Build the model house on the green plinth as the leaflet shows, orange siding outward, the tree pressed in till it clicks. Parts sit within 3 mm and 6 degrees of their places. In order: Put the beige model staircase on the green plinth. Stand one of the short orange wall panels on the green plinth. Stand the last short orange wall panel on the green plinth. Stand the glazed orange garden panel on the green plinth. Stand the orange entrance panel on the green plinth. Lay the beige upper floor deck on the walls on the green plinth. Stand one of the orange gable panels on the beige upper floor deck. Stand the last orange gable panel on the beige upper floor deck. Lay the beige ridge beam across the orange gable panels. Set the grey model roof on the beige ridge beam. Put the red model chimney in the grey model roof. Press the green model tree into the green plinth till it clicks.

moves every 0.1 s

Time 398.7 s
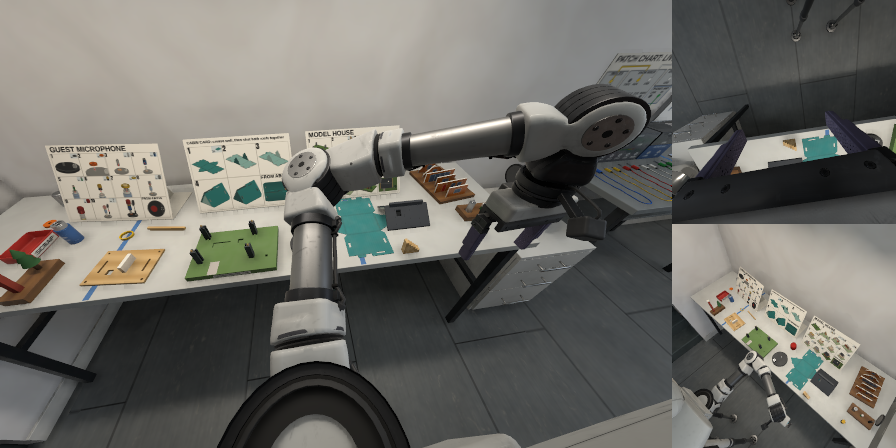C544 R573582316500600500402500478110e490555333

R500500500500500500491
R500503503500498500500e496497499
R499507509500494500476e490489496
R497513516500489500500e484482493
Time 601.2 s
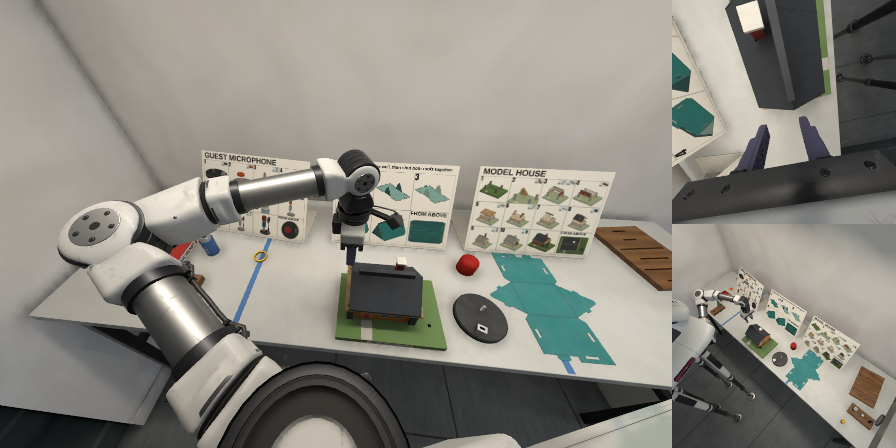C544 R508612336500600499491499400042e424559298

R443504503e470514457
R442504503500500501503e474512457
R442504503
R443503503500500500503
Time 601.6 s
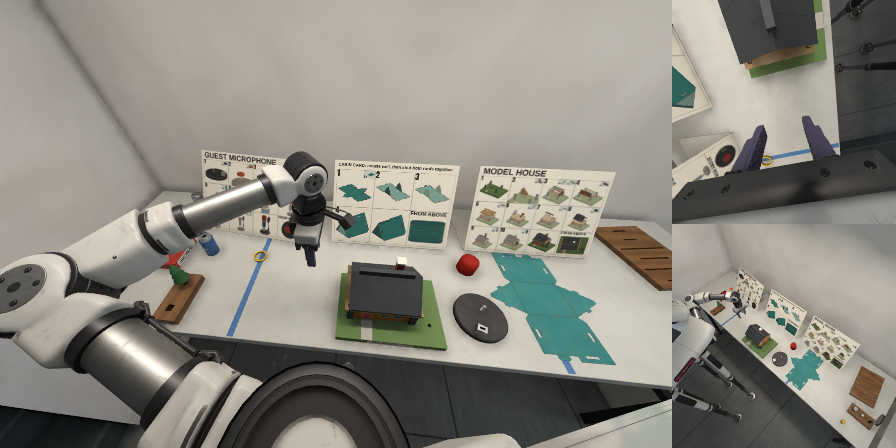C544 R485613337500600499490499400050e413564280

R443503503
R442503503
R442503503
R442503503501499501505
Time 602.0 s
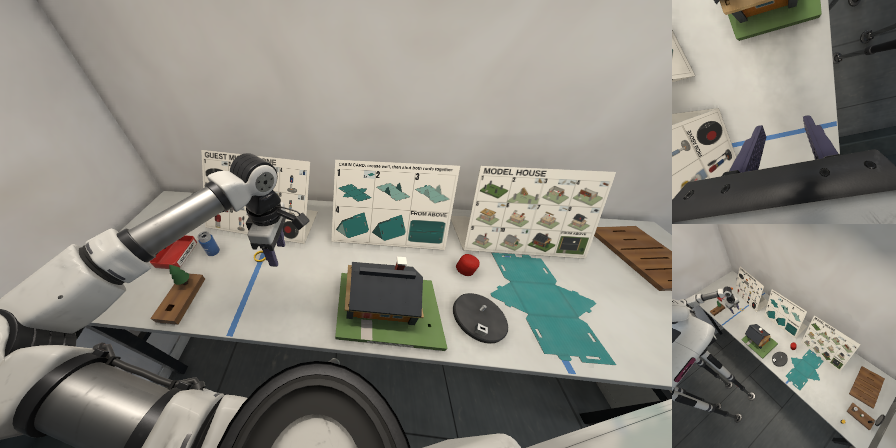C544 R458614339501600499490499400053e408568265

R443503503
R443503503
R443503503
R442503503
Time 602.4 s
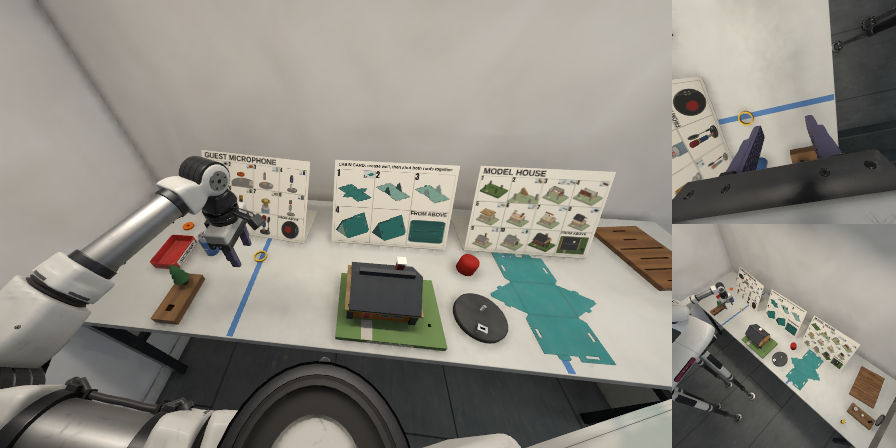C544 R435616339500600500491500400058e406570255

R442503503
R442503504500500501504
R442504504
R442503503
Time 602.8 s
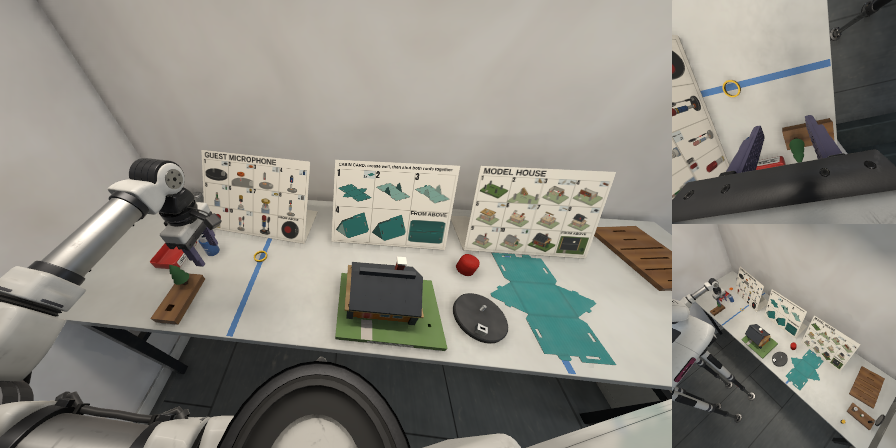C544 R412617341500600499491499400059e406571252

R442503503
R443503503501500501497
R447505504
R453507503
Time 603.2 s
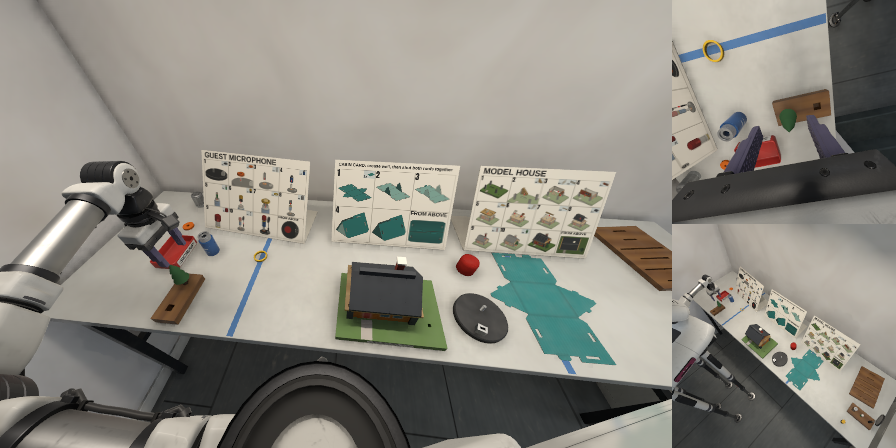C544 R389618341500600500491500400062e406572253

R471513503500500500507
R488518502
R498514501
hold
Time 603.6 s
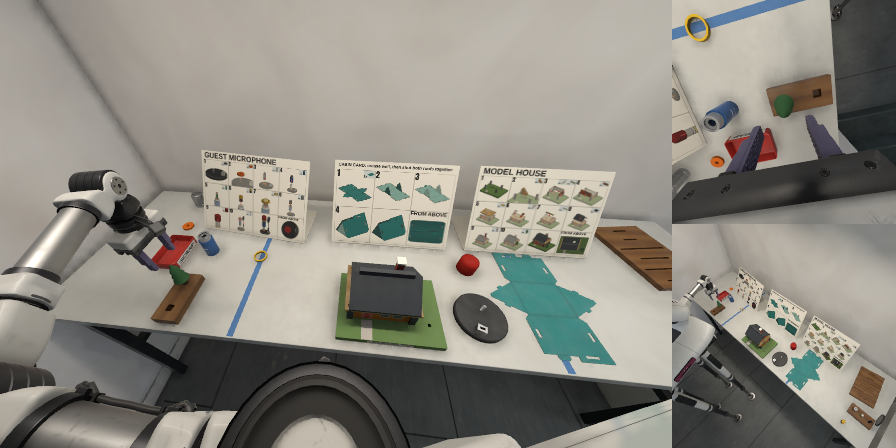C544 R381624342500600500491500400059e406574256

hold
hold
hold
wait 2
R501511501
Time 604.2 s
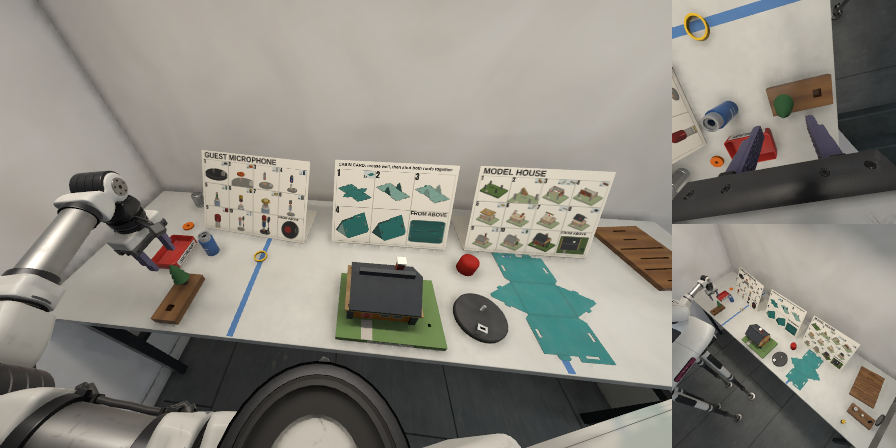C544 R381624342500600500491500400059e406574255

R501522501499500500495
R501530500
R500529500500500500491e500518500
R500529500
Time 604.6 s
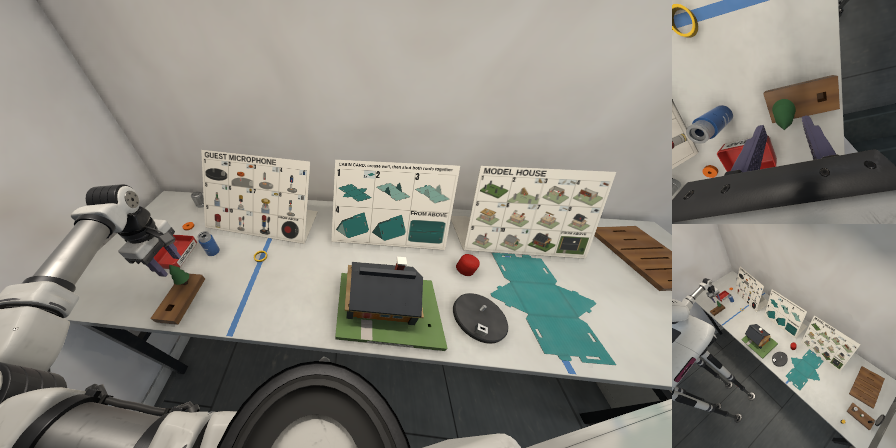C544 R381634342500600499491499400050e406580256

R500528500
R500527500
R500522500
R500514500
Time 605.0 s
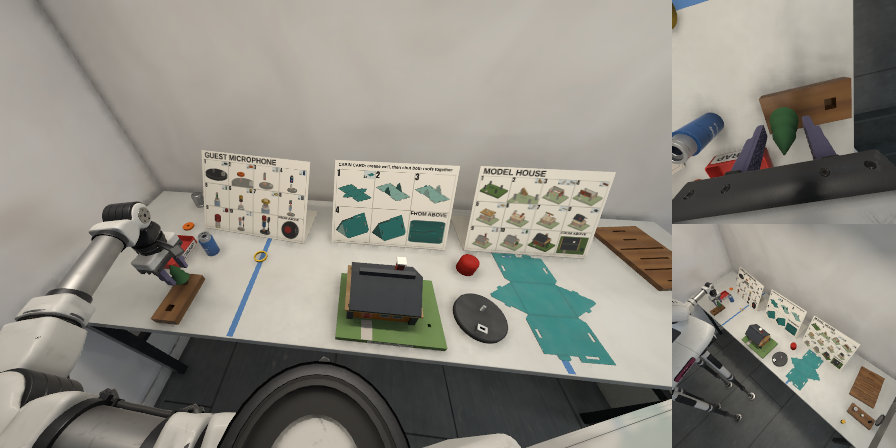C544 R381645342500600499491499400050e406585256

hold
hold
R500500500500500500460
R500500500500500500460
R500500500500500500460
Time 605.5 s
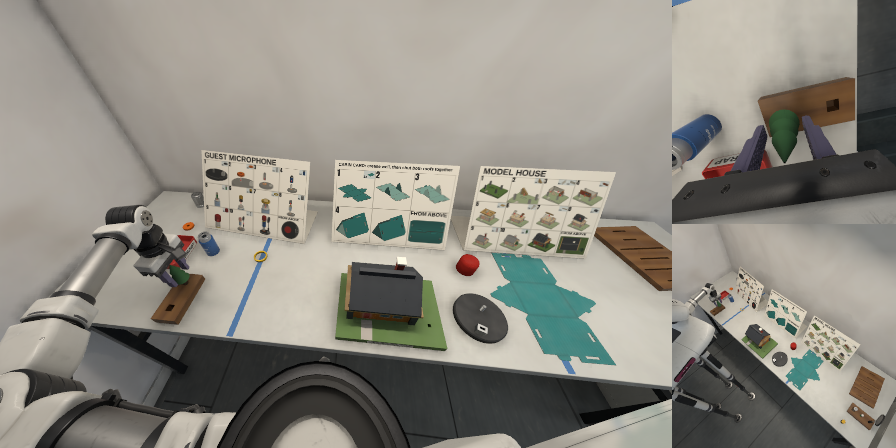C544 R381647342500600499491499400046e406586256

hold
R500500500500500500461
hold
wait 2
R500493500
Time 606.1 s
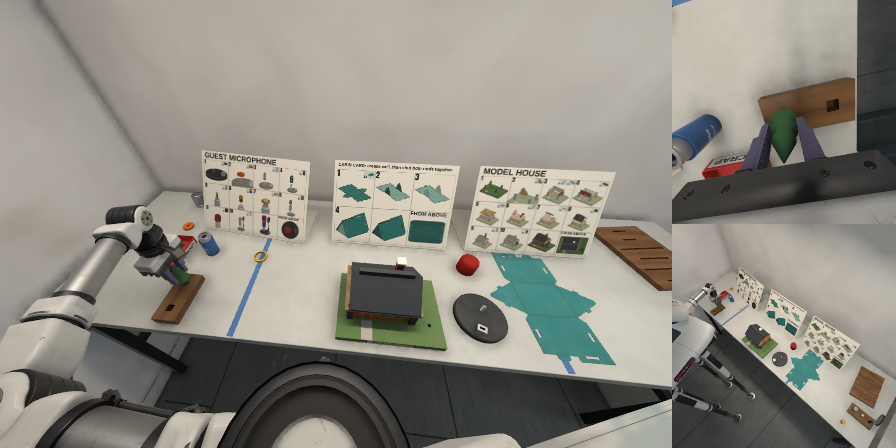C544 R381646342500600499491499400035e406586256

R500486500
R500480500
R500479500
R500480500
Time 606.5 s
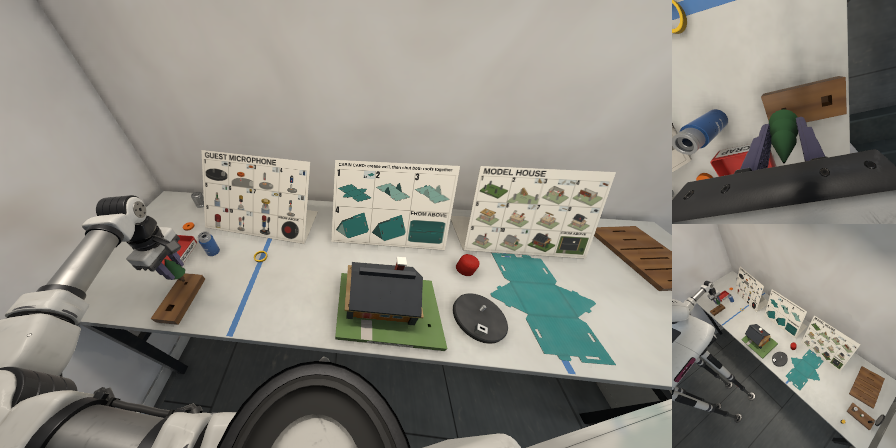C544 R381639342500600499491499400035e406583255

R500483500
R500490500
hold
hold
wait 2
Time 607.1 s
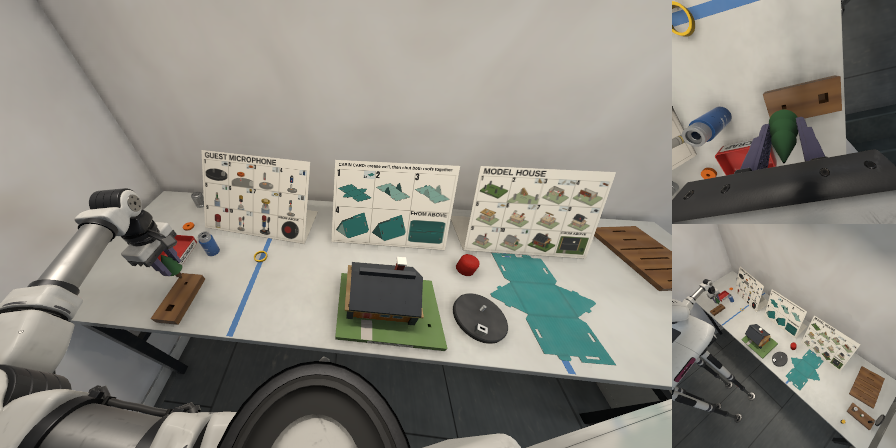C544 R381635342500600499491499400035e406580256

R510494498
R522488496
R535481494
R543477493
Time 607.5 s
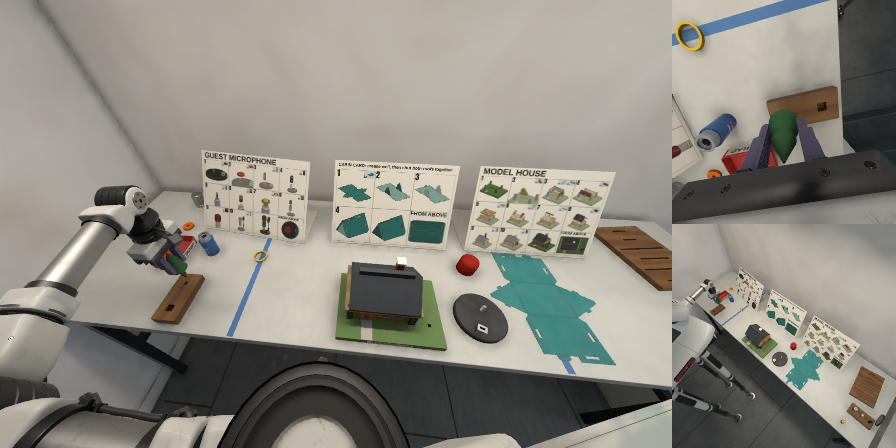C544 R389631341500600500491500400035e405578252

R549475492
R552475491e500492492
R554477491
R554479491
